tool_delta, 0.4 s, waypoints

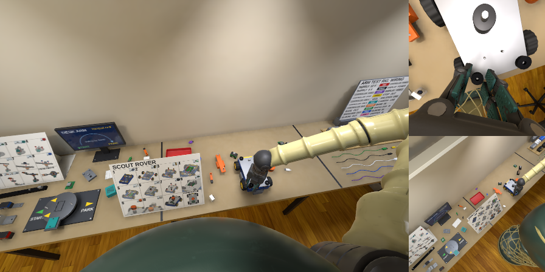R 250 808 391, -1 100 0, 87 1 -49, 31. Base. Camera 1671, 0 74 68, 100 0 0

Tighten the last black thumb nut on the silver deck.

R501500500500500469500
